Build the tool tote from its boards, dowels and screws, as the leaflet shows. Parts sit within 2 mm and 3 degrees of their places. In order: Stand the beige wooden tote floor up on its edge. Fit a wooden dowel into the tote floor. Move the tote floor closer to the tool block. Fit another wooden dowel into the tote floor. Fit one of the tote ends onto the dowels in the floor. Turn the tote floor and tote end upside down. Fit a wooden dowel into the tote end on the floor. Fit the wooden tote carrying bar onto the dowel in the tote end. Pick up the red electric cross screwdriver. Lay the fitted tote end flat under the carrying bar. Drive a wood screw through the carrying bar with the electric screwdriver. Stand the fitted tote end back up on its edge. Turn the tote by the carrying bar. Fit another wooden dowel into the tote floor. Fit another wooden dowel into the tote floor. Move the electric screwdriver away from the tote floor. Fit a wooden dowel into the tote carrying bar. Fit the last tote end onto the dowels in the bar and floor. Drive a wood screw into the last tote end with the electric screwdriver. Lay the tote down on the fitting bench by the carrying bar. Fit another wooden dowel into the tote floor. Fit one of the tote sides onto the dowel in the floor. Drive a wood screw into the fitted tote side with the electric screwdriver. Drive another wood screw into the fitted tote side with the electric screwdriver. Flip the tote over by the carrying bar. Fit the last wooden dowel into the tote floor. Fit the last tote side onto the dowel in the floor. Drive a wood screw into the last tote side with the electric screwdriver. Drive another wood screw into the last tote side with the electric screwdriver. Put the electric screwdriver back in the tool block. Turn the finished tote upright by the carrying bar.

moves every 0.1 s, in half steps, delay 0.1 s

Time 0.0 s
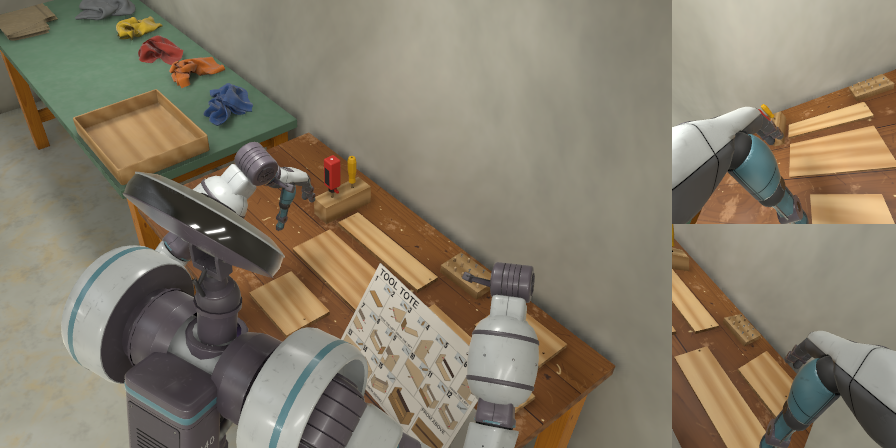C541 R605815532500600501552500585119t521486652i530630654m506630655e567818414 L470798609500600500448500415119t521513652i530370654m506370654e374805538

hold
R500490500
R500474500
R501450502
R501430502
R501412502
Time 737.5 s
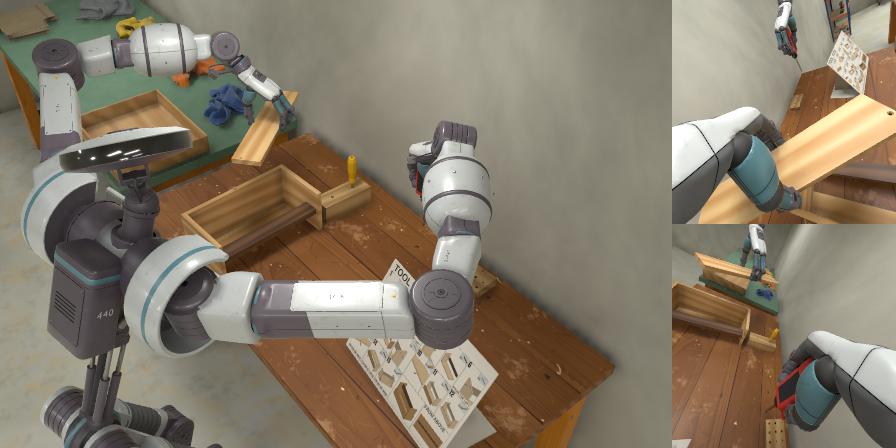C541 R553765596500600504474496597032t500531650i529578653m508589655e549732459 L446771680499600499402499522078t521490653i528392654m506392654e315711654

L484478492500460500500e462510489
L484482492500462500500e465512490
L484488492501462498500e467512491
L486498491500460500500e472504490
L486504491500460500500e477506492
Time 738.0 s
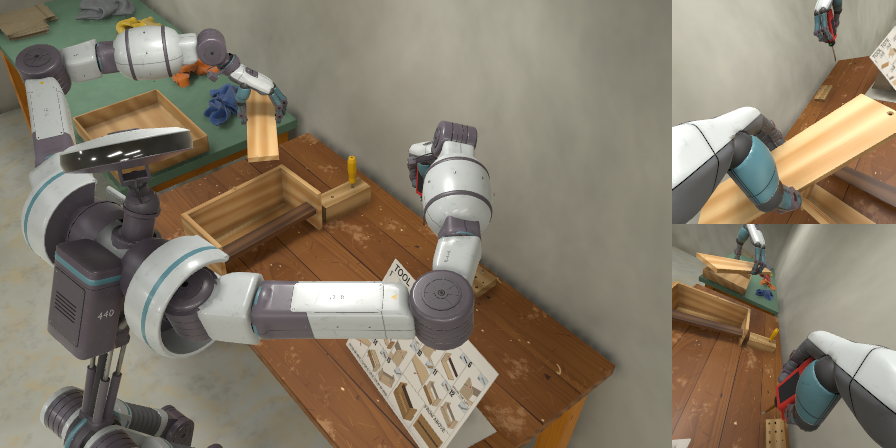C541 R553766596500600504474496597032t500531649i529578653m508589655e549732459 L442767678500600499401499487078t521490653i528392654m506392654e305714651

L486514491500460500500e482514496
L487518494500460500500
L487522494500462500500
Rt518545485 L487526494500462500500
L488524492500460500500
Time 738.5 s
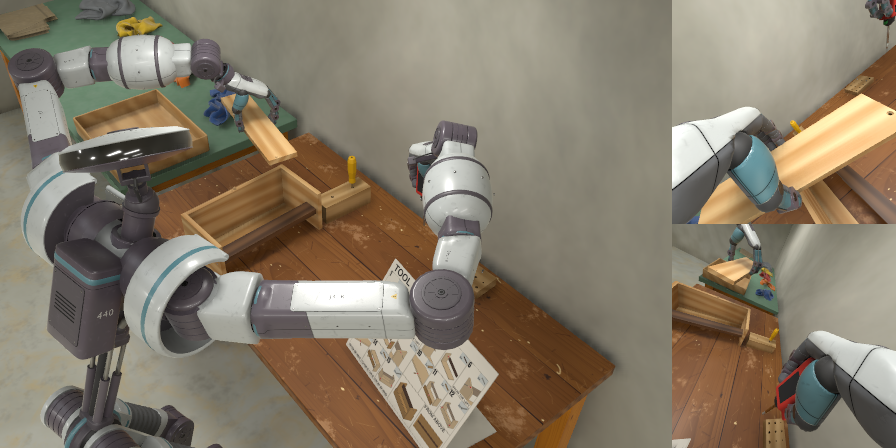C541 R553765596500600504474496597032t500531649i529578653m508589655e549732459 L439771676500600499412499453078t521490653i528392654m506392654e301716650

L488524492500460500500
L488526492500460500500t503447487i500536495m501519497
L486526493500460500500e508516507
L487524494500460500500e510512508
L487526494499462502500e516502508
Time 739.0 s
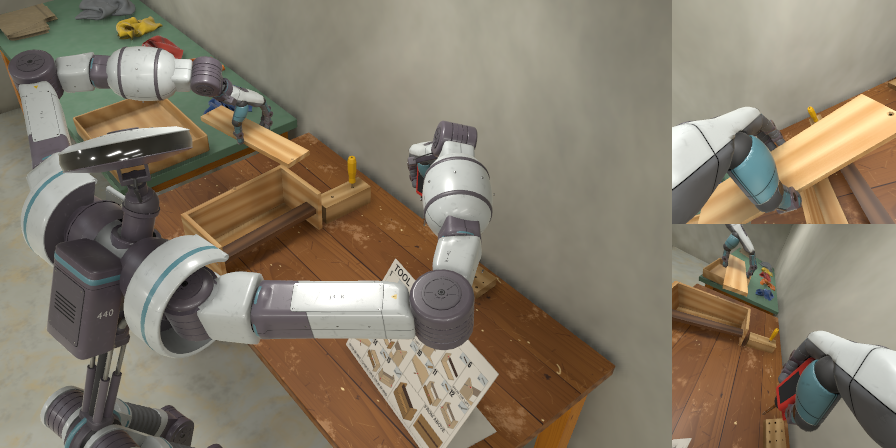C541 R553765596500600504474496597031t499531649i529578653m508589655e549732459 L436778675501600499434500425078t521490653i529392654m506392654e301718650

L487524494501462503500e521492507
L488522492501460503500e526490509
L488524492500460500500e526494509
L487524494500460500500e528494510
L486528493499462502500e530496510
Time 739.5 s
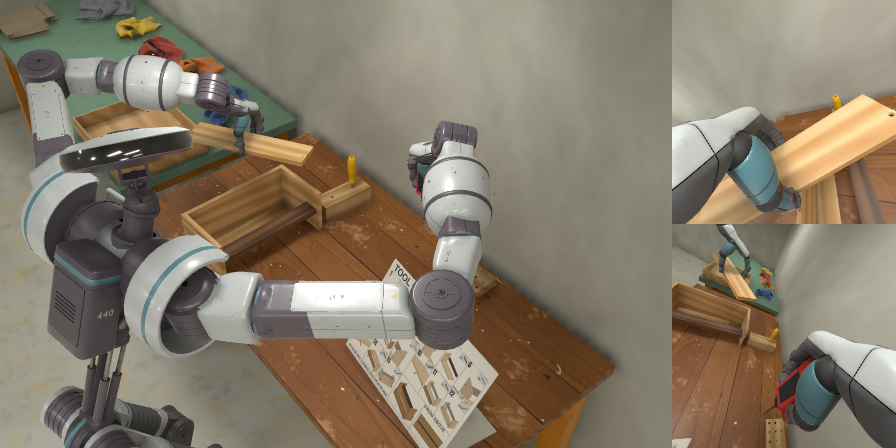C541 R553765596500600504474496597031t499531649i529578653m508589655e549732459 L433784673501600499464500407078t521490653i529392654m506392654e306717652

L487526494499462502500e537492510
L487526494499460502500e538492511
L490522492499460502500e540492512
L488524492499460502500e538494511
L487526494499460502500
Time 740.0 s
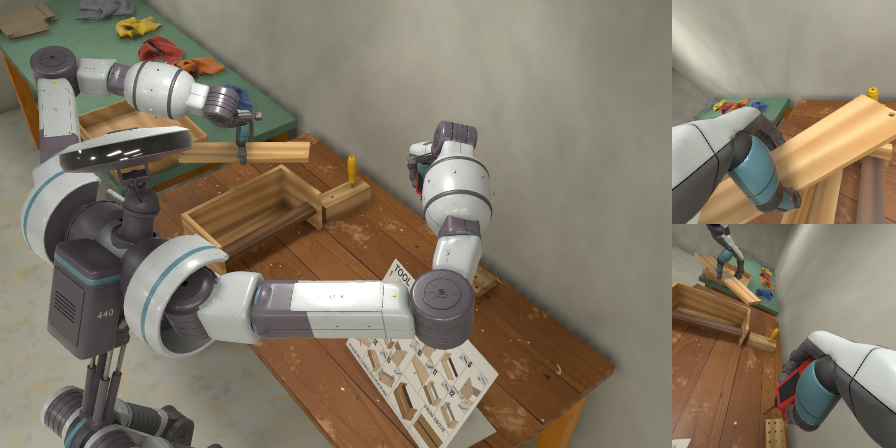C541 R553765596500600504474496597031t499531649i529578653m508589655e549732459 L429791672502600499499499400078t521490653i529392654m506392654e314716655

L487526494499460502500
L487524494499462502500
L487524494499462502500
L487524494499460502500e539502509
L486524493499460502500e535500508
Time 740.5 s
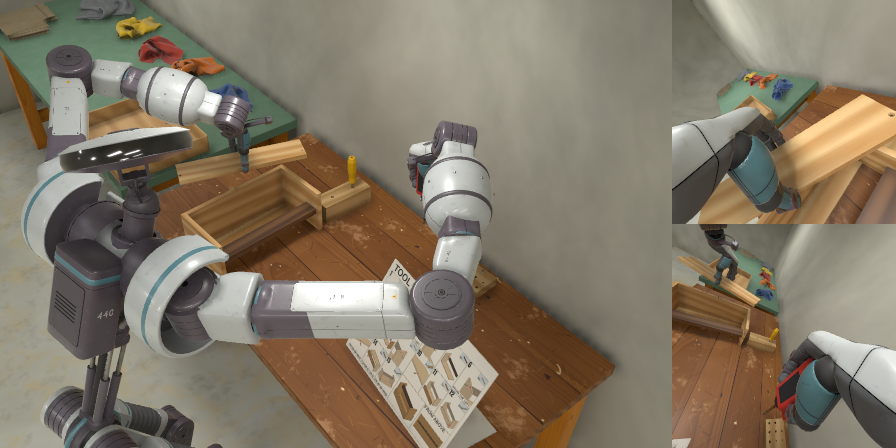C541 R553765596500600504474496597031t499531649i529578653m508589655e549732459 L426798670502600500533499406078t521490653i529392654m506392654e322717658

L485522495499462502500e532502507
L485524495499466502500
L485530495499472502500
L489538496499482502500
L494542498500490500500
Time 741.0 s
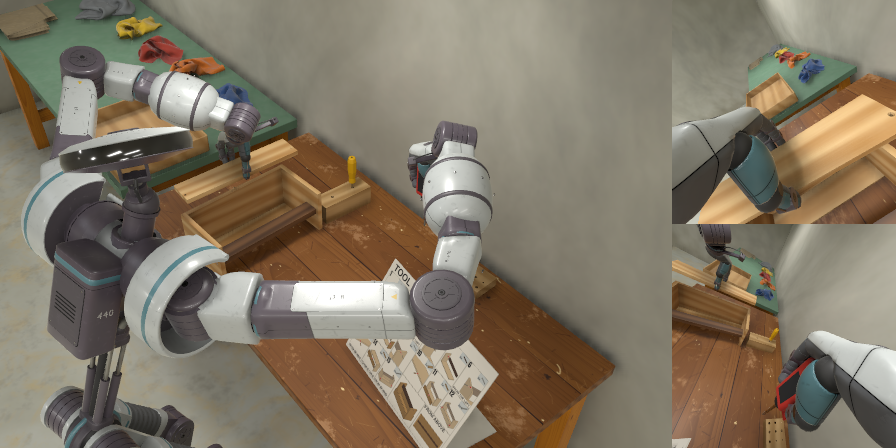C541 R553766596500600504474496597031t499531649i529578653m508589655e549732459 L422806669501600500563499422078t521490653i529392654m506392654e330720660

L498546499
L498544499e511512504
L499540497
L501532498
L500520500
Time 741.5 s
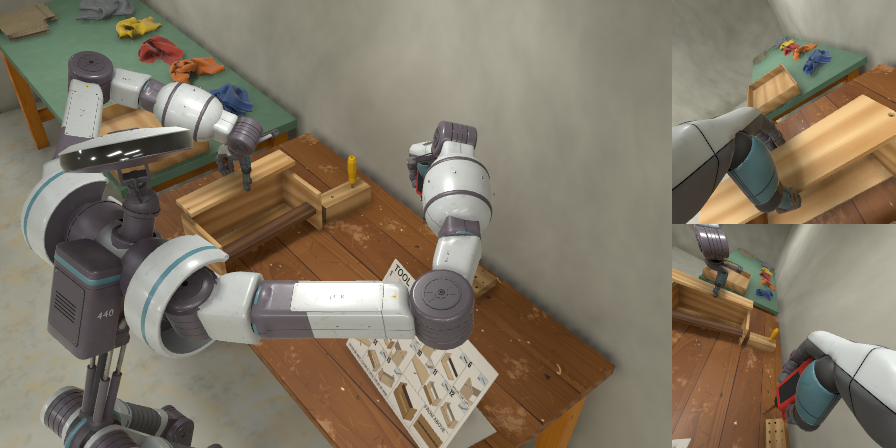C541 R553766596500600504474496597031t499531649i529578653m508589655e549732459 L422816669501600500565499424078t521490653i529392654m506392654e332724661

hold
hold
hold
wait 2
L498496499
hold
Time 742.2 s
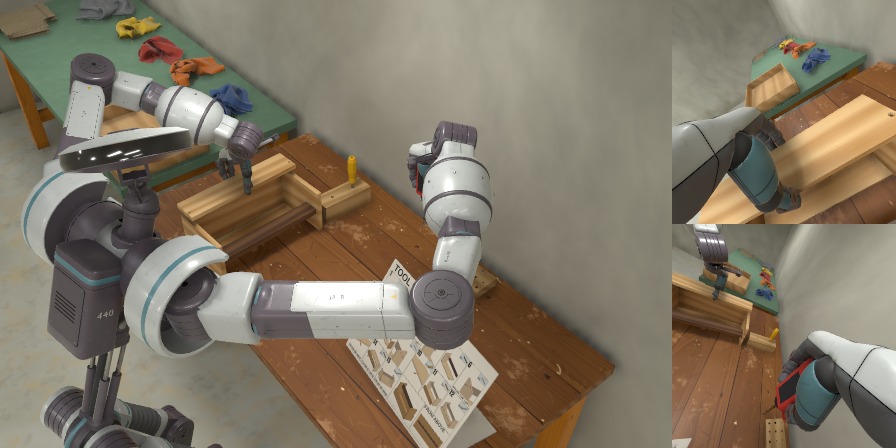C541 R553765596500600504474496597031t499531649i529578653m508589655e549732459 L422819669501600500565499424078t521490653i529392654m506392654e333725661

Rt518544485
L498498499
hold
hold
L503506499499500502500
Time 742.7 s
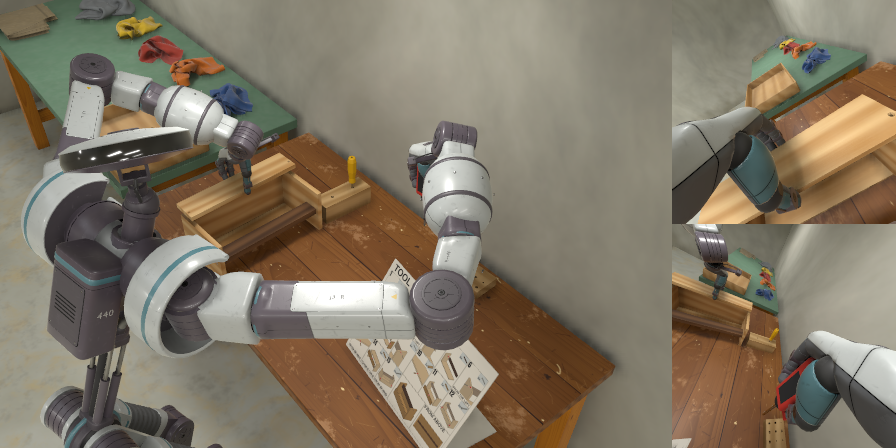C541 R553765596500600504474496597031t498531649i528578653m508589655e549732459 L422819669501600500565499424078t521490653i529392654m506392654e332725661

L504512499
L507514498
L507510498501500503500
L504506499
hold
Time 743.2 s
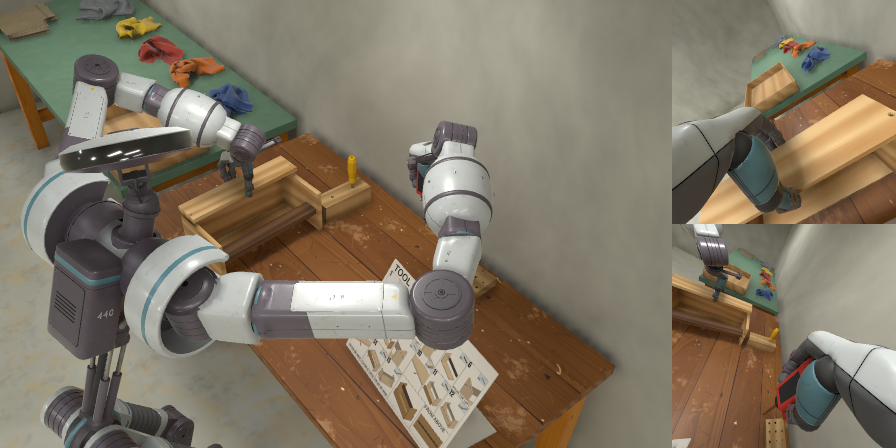C541 R553766596500600504474496597031t498531649i528578653m508589655e549732459 L423822669500600500565500424078t521490653i529392654m506392654e335726662

hold
hold
L499504497499498497500
L501510496
L501514498
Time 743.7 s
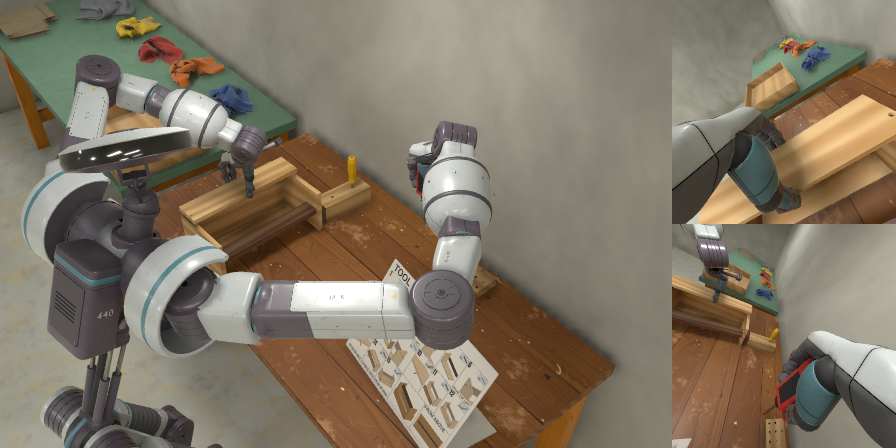C541 R553765596500600504474496597031t498531649i528578653m508589655e549732459 L423823669500600499565499424078t521490653i529392654m506392654e335727662

L500514500
L498512499
L501512498
L499514497
L499516497e508504501
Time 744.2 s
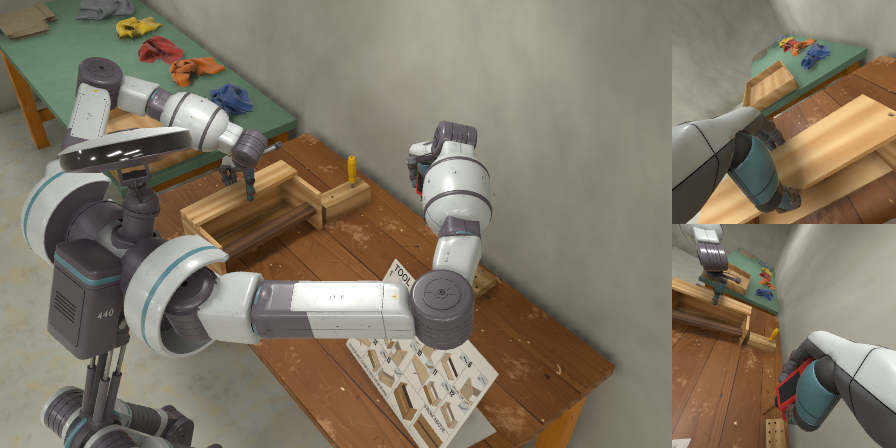C541 R553765596500600504474496597031t498531649i528578653m508589655e549732459 L423826669500600500565500424078t521490653i529392654m506392654e336729662

L499514497e506500500
hold
hold
hold
L499512497
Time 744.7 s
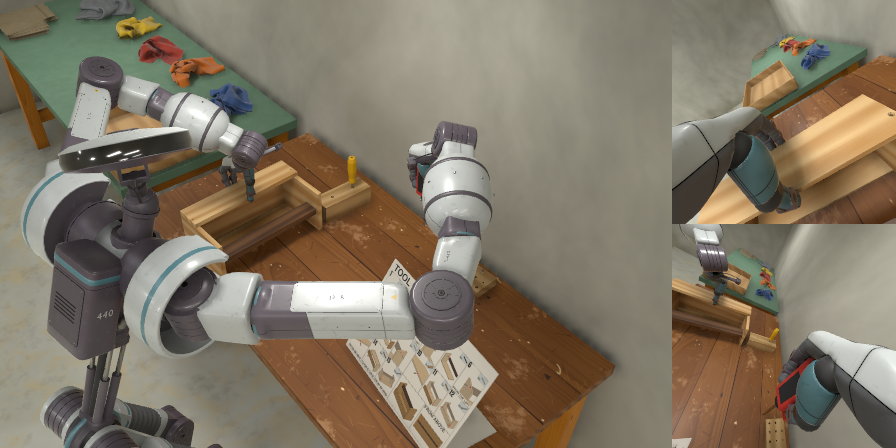C541 R553766596500600504474496597031t498531649i528578653m508589655e549732459 L423826669500600500565500424078t521490653i529392654m506392654e337728662

L499514497
L499516497
L499518497
L499520497t505447487i500536495m500520497
hold
L499520497
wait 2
L499516497
L499510497
L499504497
L501502498t503459493i500528497m500515498
L501502498t501486500i500509500m500505500
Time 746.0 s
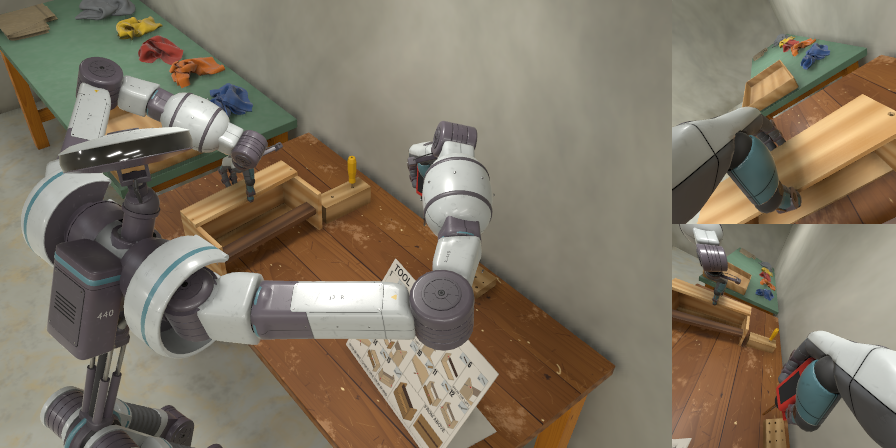C541 R553766596500600504474496597031t498531649i528578653m508589655e549732459 L423826669500600500565500424078t521490653i529392654m506392654e336729662

Lt500501500i500499500m500499500
hold
Li500499500m500499500
Lt500500499
Lt500502500i500498500m500498500
Lt500506500i500494500m500494500
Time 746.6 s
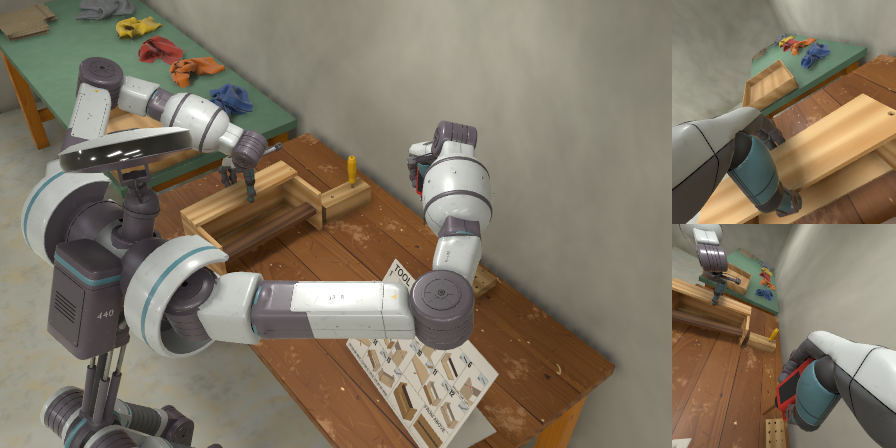C541 R553765596500600504474496597031t498531649i528578653m508589655e549732459 L423827668500600499565499424083t521493653i530389654m506389654e336729662

Lt500510500i500490500m500489500
Rt519543486i501476490m499479492 Lt500509500i500489500m500488500
Lt500507500i500492500
Li500497500m500497500
Lt500501500i500501500m500501500
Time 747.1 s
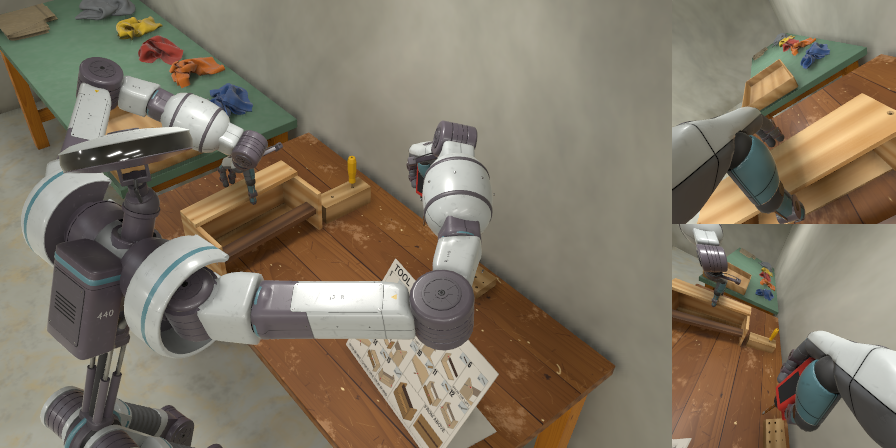C541 R553765596500600504474496597031t500531649i531577653m508589655e549732459 L423827668500600499565499424108t521504653i530376654m506376654e336729662

Ri498478491 Li500503500m500502500
Lm500503500
Li500502500m500503500
Li500502500m500503500
R502500501 L498496499t501499500
R512510502 L498482499
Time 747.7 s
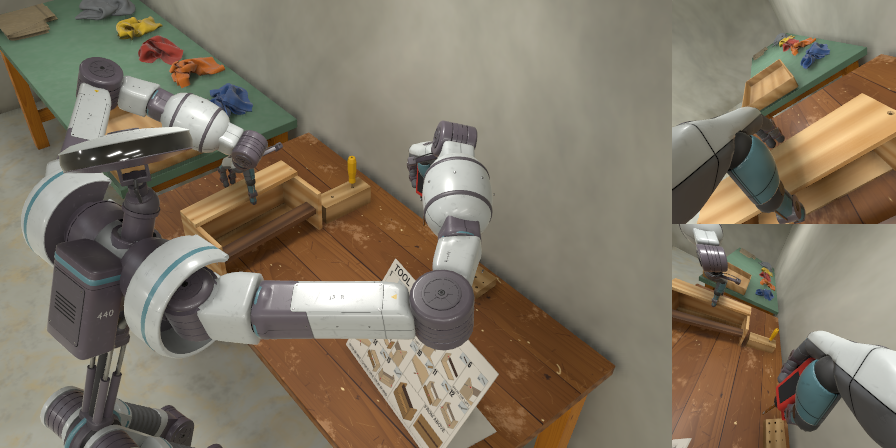C541 R553765596500600504474496597032t500531649i530578653m507589655e549732459 L423827668500600499565499424104t521504653i530380654m506380654e336729662

R526526505498498499500 L497462501
R544544509 L492440510e479474493
R559560514498496499500 L480430523e462466489
R571572516499496497500 L458440547e441478486
R575574515499494497500 L441456568e426488483
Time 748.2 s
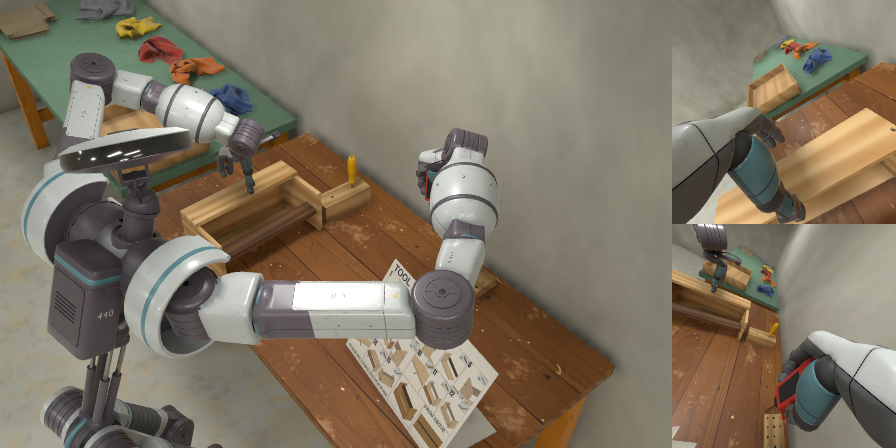C541 R561774598500600503473497596032t500531649i530578653m507589655e549735463 L421816670500600500565499424102t522503653i530381654m506380654e331724661

R574576517 L430472582e422500482
R574576517499496497500 L429472583502502501500e422502480
R574576517499496497500t516544485i500477490 L428472581e425506478
R571570514499496497500 L430470580e429508478
R559560512499496497500 L428472579e438510479
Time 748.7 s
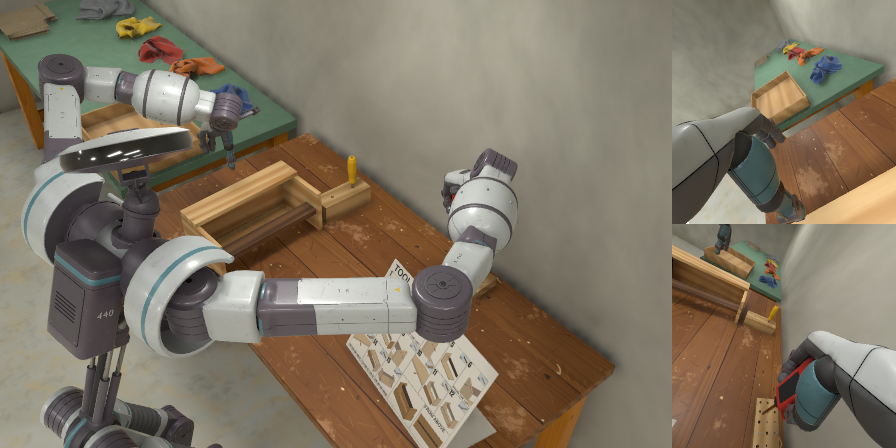C541 R581794602500600502468498595032t500531649i530578653m507589655e550743474 L405807690500600499565500424102t522503653i530381654m506380654e312723656

R544552509 L428474581e444510479
R529542508499498497500 L428472581502500501500e452504479
R520542505 L428474579
R514538503 L437472573
R508542501 L442476565502500501500
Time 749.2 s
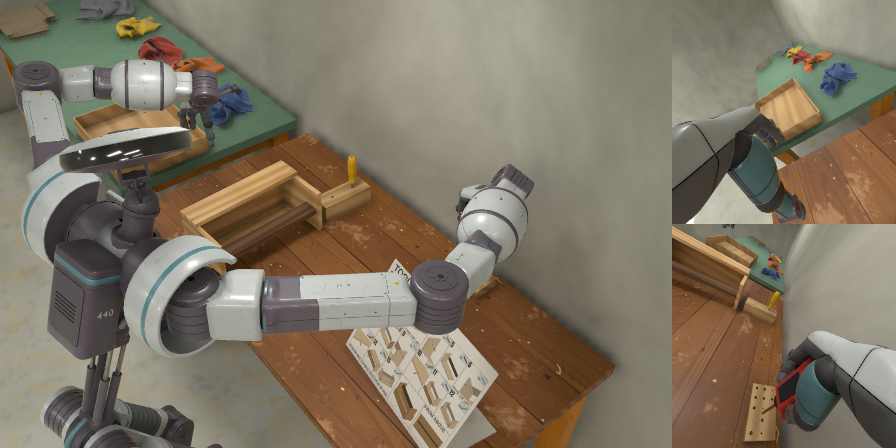C541 R591808605500600501466499594031t499531649i532577653m508589655e550749483 L387799711499600499565500424102t522503653i530381654m506380654e298725650

R504544501 L458482549
R503544499 L472488533
R500538500e501512504 L487496514
R499532497e501508503 Le501494496
R498516499e501504503 L500498500502500501500
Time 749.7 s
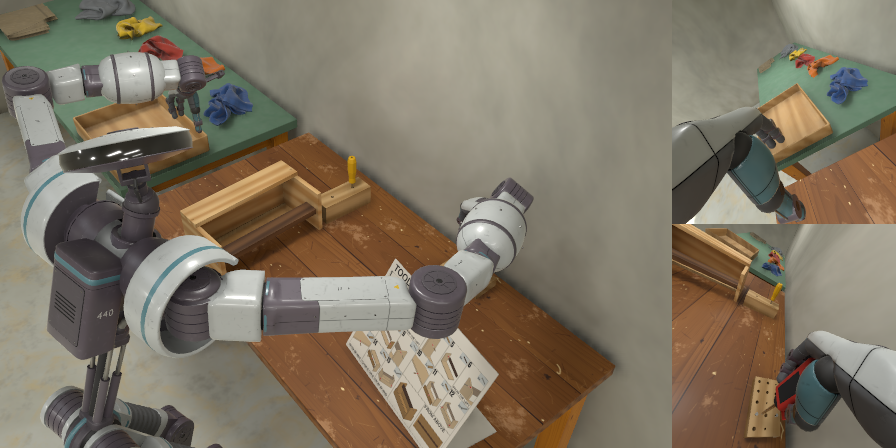C541 R593819605501600501466500594031t499531649i532577653m508589655e550754485 L377796722499600500565500424103t522503653i530380654m506380654e293727648

L500498500
hold
hold
hold
hold
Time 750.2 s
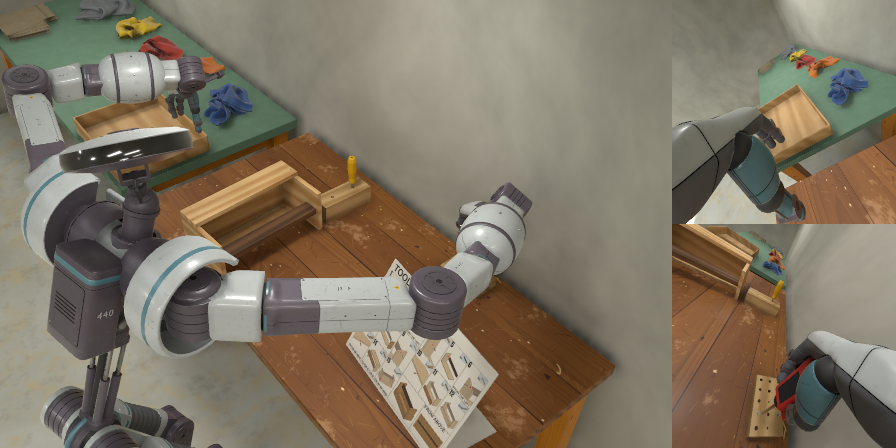C541 R593821605501600501466499594031t499531649i532577653m508589655e550755485 L377795722499600500565501424103t522503653i530380654m506380654e293726648

hold
R499496502
hold
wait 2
R497506501
R495512502
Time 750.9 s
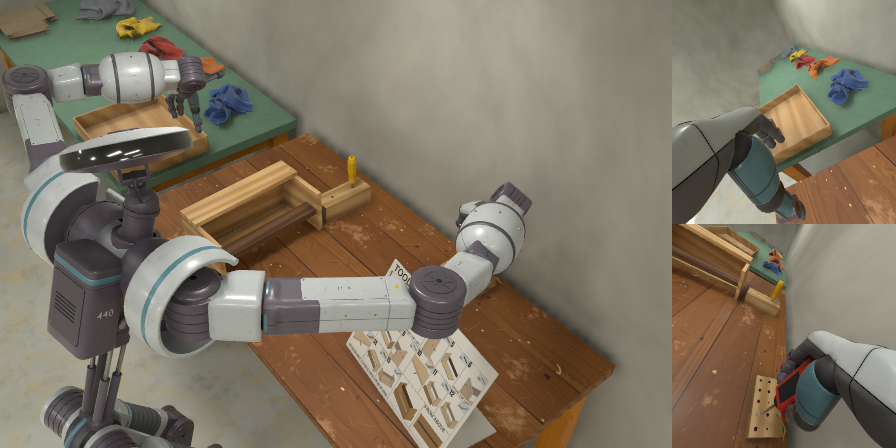C541 R593821605501600501466499594031t499531649i532577653m508589655e550755485 L377795722499600500565501424103t522503653i530380654m506380654e293726648

R494516504
R497514503t518544485i498479491
R497514503
R499512502
R499510502
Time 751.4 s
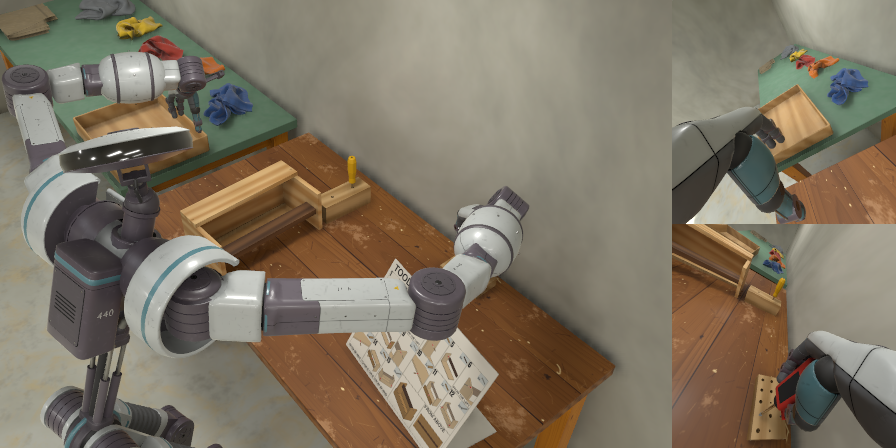C541 R592826606501600501466500594031t500531649i532577653m508589655e549757486 L377795722499600500565501424103t522503653i530380654m506380654e293726648

R500508500
R500506500
hold
hold
hold
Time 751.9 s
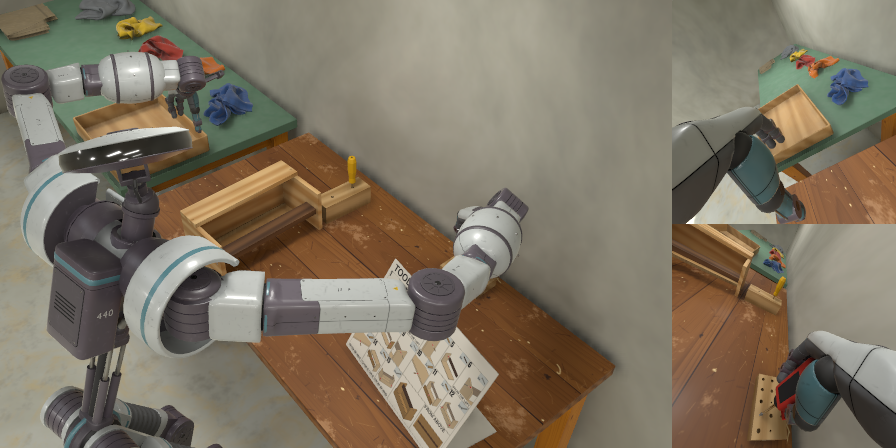C541 R592827606501600501466499594031t500531649i532577653m508589655e549758486 L377795722499600500565501424103t522503653i530380654m506380654e293726648

R500502500
R500504500
hold
R500506500
hold
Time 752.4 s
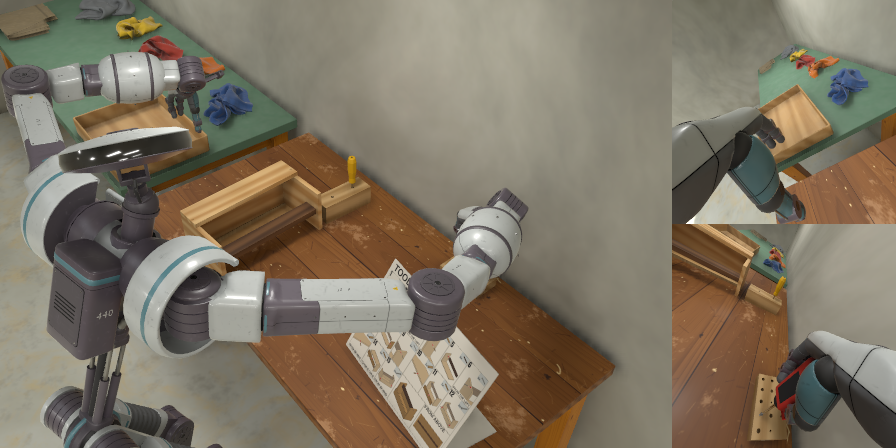C541 R592827606501600501466500594031t499531649i532577653m508589655e549758486 L377795722499600500565501424103t522503653i530380654m506380654e293726648

hold
hold
R503490499
R503474499
R502460501e503478497
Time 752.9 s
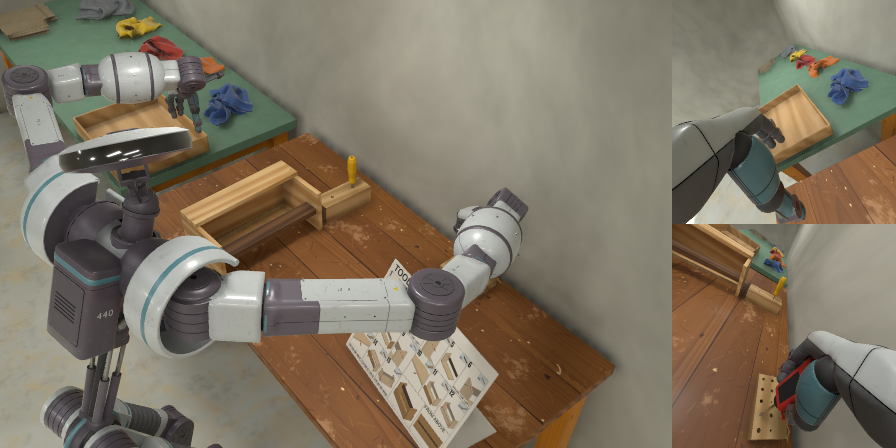C541 R592826606501600501466500594031t500531649i532577653m508589655e549758486 L377796722499600500565501424103t522503653i530380654m506380654e293726648

R497454501e503474497
R498454499e503478499
R498458499e503482499
R500474500
hold
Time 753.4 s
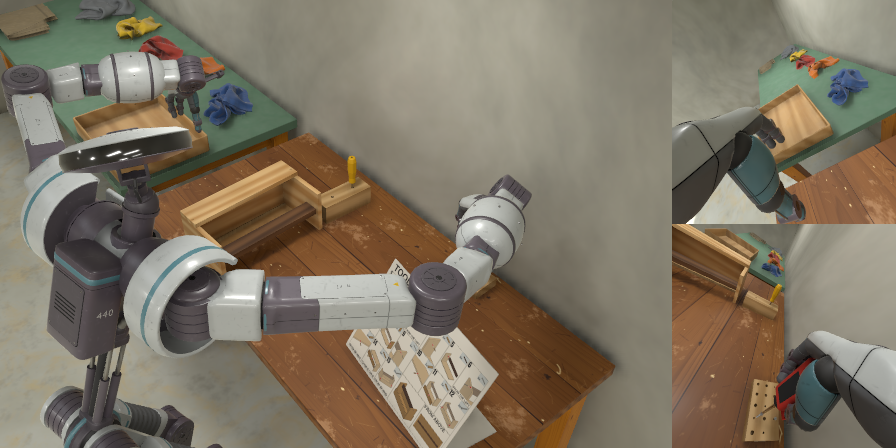C541 R592816606501600501466499594031t500531649i532577653m508589655e550752485 L377795722499600500565501424103t522503653i530380654m506380654e293726648

hold
hold
R500478500
R494460500500498500500
R466448505500492500500
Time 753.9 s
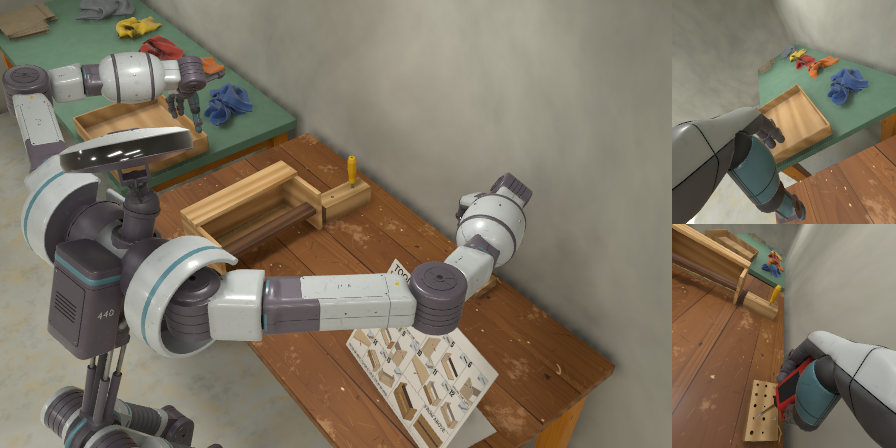C541 R592814606501600501466500594031t500531649i532577653m508589655e550752485 L377795722499600500565501424103t522503653i530380654m506380654e293726648

R435454509500486500500
R409464513500480500500e502482488
R396470513500476500500e501484490
R389474515499474502500e500488494
R387476514501474503500e501492498
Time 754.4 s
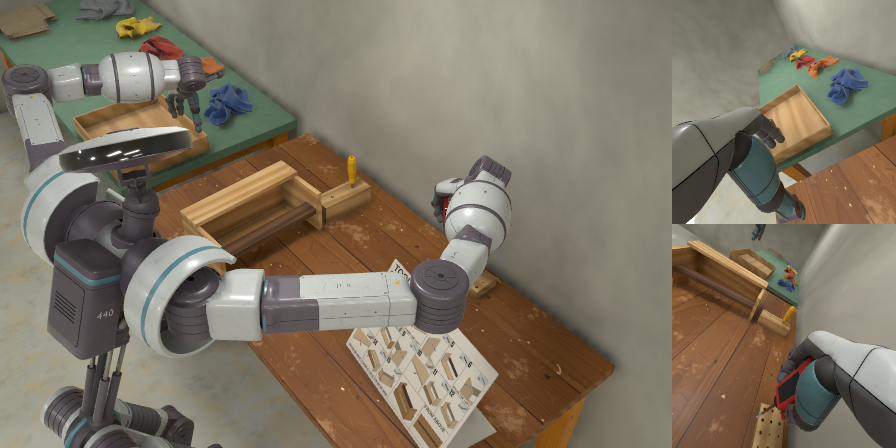C541 R573804609501600501452500588031t500531649i532577653m508589655e550747482 L377795722499600500565501424103t522503653i530380654m506380654e293726648

R389476515501476503500e501492504
R389474515501476503500e499492508
R389474515499474504500e499494516
R387476514499474504500e499494523
R389476517499474502500e498494525
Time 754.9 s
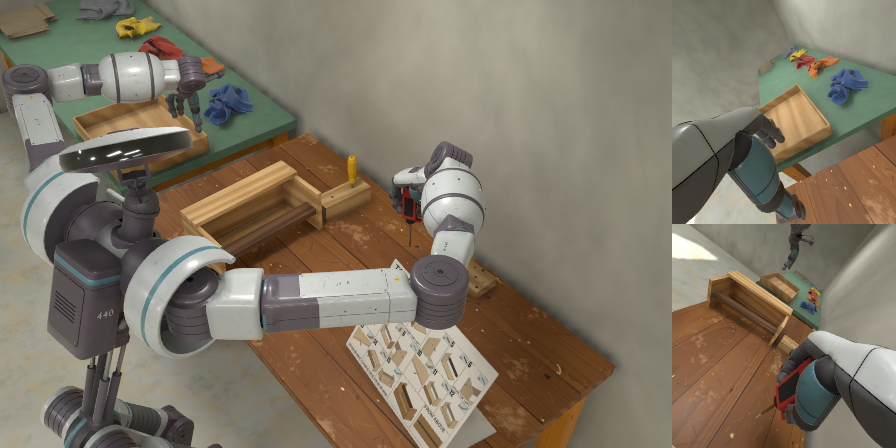C541 R544798612500600501434499575031t500531649i532577653m508589655e550745483 L377795722499600500565501424103t522503653i530380654m506380654e293726648

R389476517501476503500e498492531
R389476515501476503500e497492535
R389476515499476502500e495492539
R389474517499474502500e494492542
R389478515499474502500e493494546
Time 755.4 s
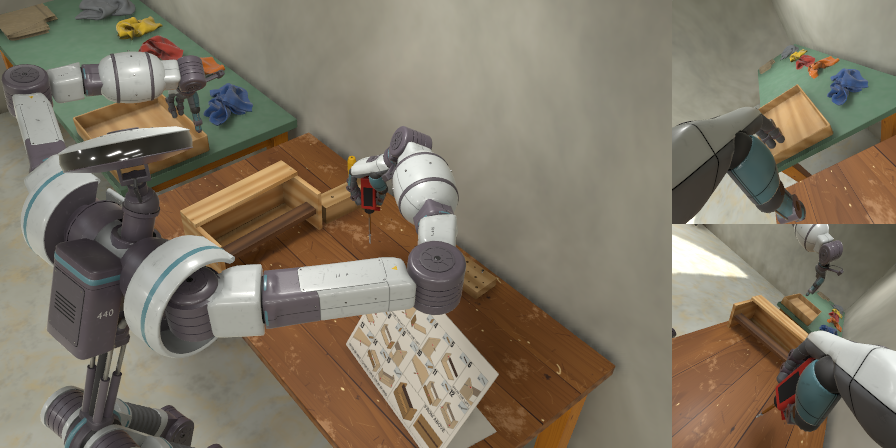C541 R516792616499600501419499559031t500531649i532577653m508589655e549743491 L377795722499600501565501424103t522503653i530380654m506380654e293726648

R389476515501476503500e491492550
R389474515501476503500e489490557
R389476515499476502500e487492557
R389474515499474502500e484492566
R389472517501474503500e481490567
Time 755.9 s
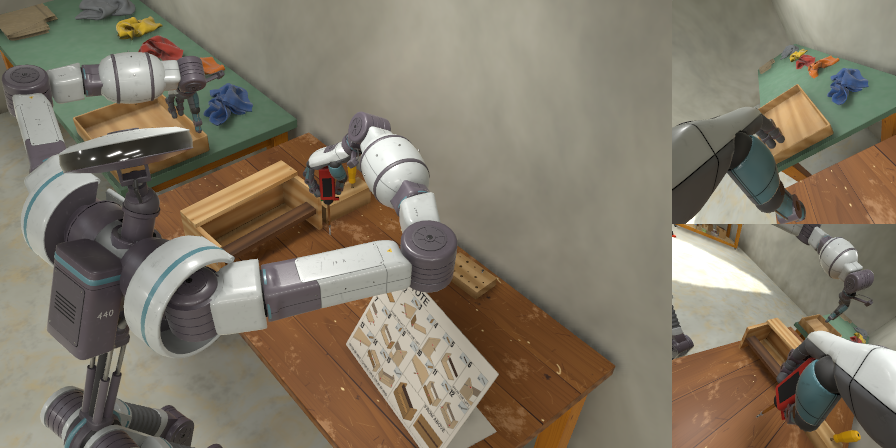C541 R488787620498600501408498540031t500531649i532577653m508589655e547741505 L377795722499600500565501424103t522503653i530380654m506380654e293726648

R389478515501476503500e478492569
R391472515501476503500e473488571
R390476513499476502500e471492572
R387478514499476502500e464488579
R389476515501474503500e459488581
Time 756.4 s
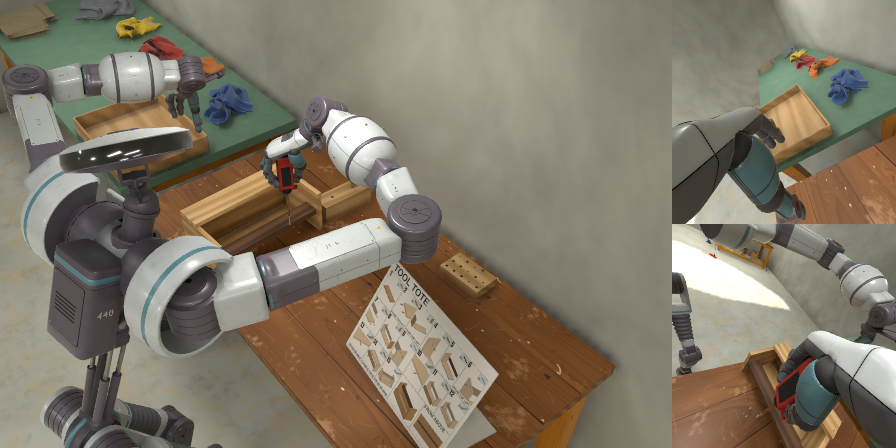C541 R459781623497600500402497519031t500531649i532577653m508589655e541738523 L377795722499600500565501424103t522503653i530380654m506380654e293726648

R389474517502474501500e458490579
R389476515501476503500e454492579
R389476515499476502500e446488583
R391474515502476501500e444484578
R389478515502476501500e436490582
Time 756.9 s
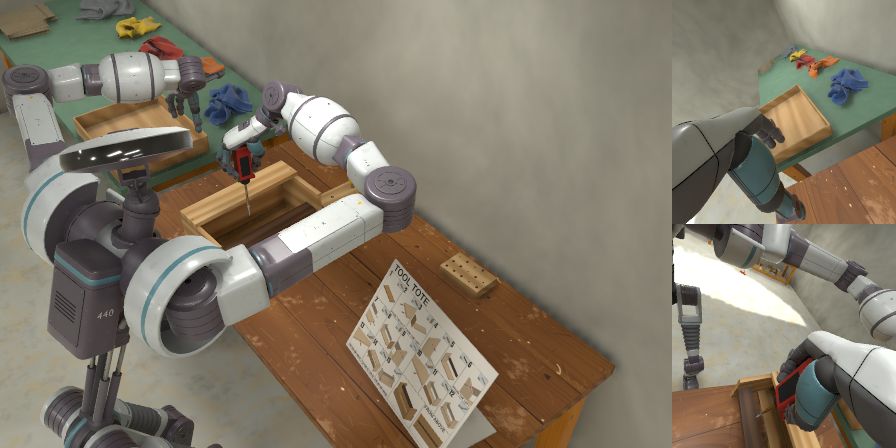C541 R431775627496600499400496496031t500531649i532577653m508589655e529735544 L377795722499600501565501424103t522503653i530380654m506380654e293726648

R389476515501476503500e433492578
R389474515501476503500e427490578
R392476513501476503500e424488573
R403480511502478501500e427492566
R420482511502482501500e435492554
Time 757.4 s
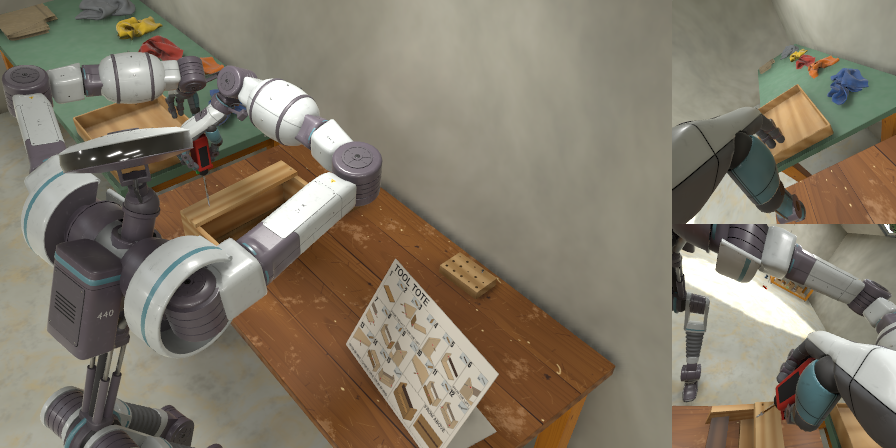C541 R403770631495600499403495475031t500531649i532577653m508589655e511733564 L377795722499600500565501424103t522503653i530380654m506380654e293726648

R439496506500486500500e451500538
R456508506499490502500e463504527
R474526502
R489538501502498501500
R498540499
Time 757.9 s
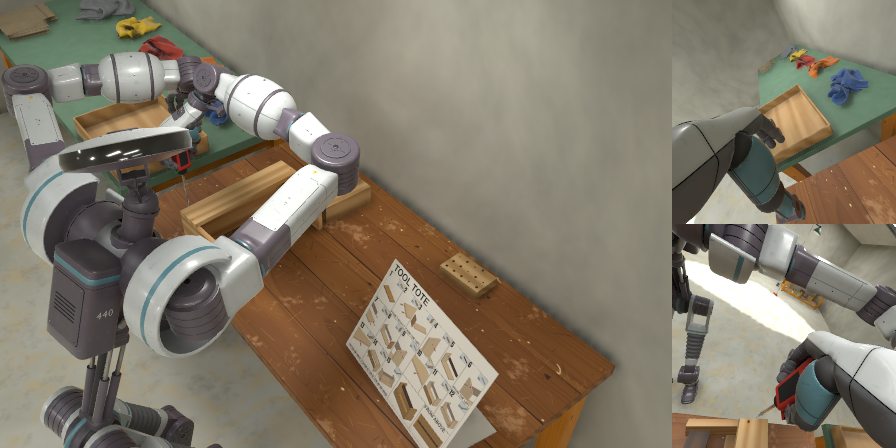C541 R390772632495600498406495466031t500531649i532577653m508589655e499733574 L377795722499600500565501424103t522503653i530380654m506380654e293726648

R500532500
R500518500
hold
hold
hold
R503504497
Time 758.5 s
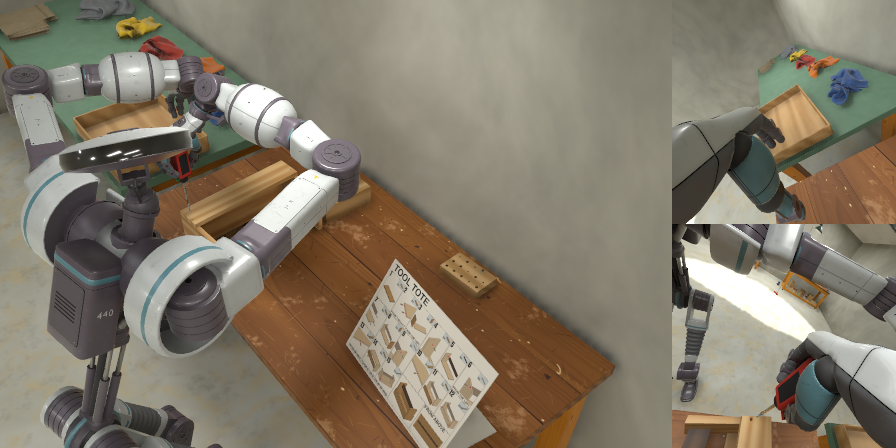C541 R390778633495600499406495466031t500531649i532577653m508589655e499737574 L377795722499600500565501424103t522503653i530380654m506380654e293726648

R506512496e508502494
R506516494e508504494
R506514496e508506494
R501514496e503508499
R501514496e503508499
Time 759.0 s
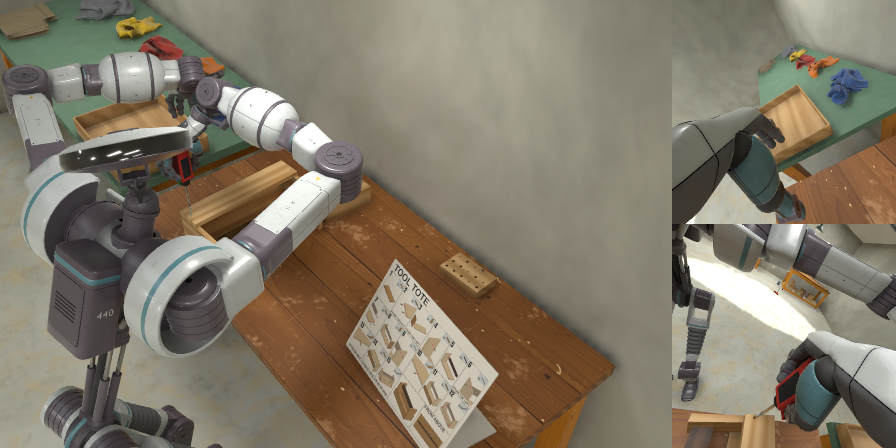C541 R391781632495600499406495466031t500531649i532577653m508589655e501738573 L377795722499600500565501424103t522503653i530380654m506380654e293726648

R501512498e500506500
R500512500e500506500
R500512500e500506500
R501510498e499506502
R501506498e503504499
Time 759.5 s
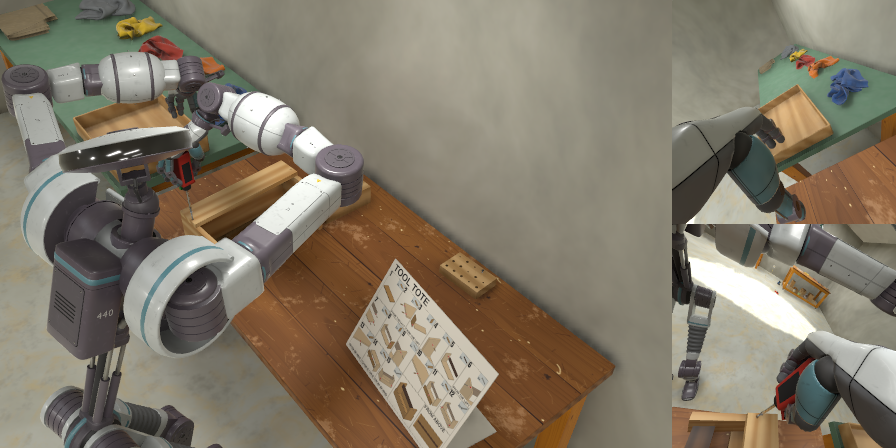C541 R391785631495600499406495466031t500531649i532577653m508589655e501741573 L377795722499600500565501424103t522503653i530380654m506380654e293726648

Re500502500
hold
hold
R500498500
hold
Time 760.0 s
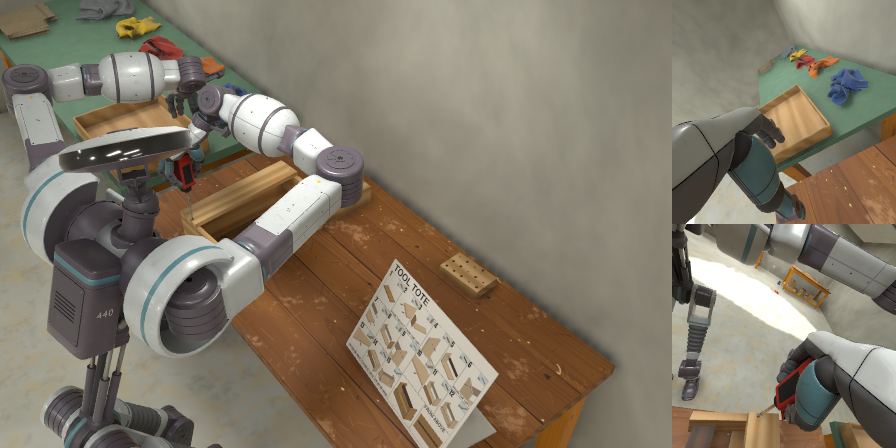C541 R391786631495600499406495466031t500531649i532577653m508589655e501741573 L377795722499600500565501424103t522503653i530380654m506380654e293726648

R500500500
R500504500
R500508500
R500508500
R500508500
